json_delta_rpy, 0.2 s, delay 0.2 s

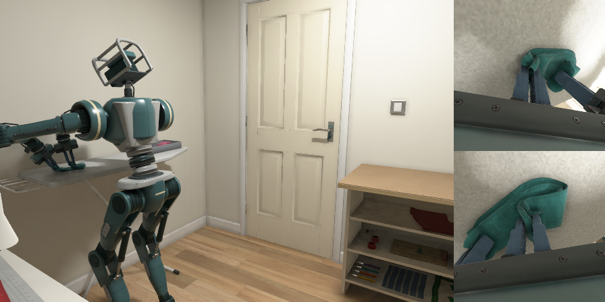R 402 108 919, -7 -18 -98, -37 -91 20, 12. L 418 188 906, -2 -55 -83, -1 -83 55, 5. Base. Camera -1246 1024 1286, 55 -81 -18, -83 -56 0

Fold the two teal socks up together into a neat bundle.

{"right": {"position": {"x": 1.6, "y": 4.5, "z": 15.2}, "grip": 0.27}, "left": {"grip": 0.06}}
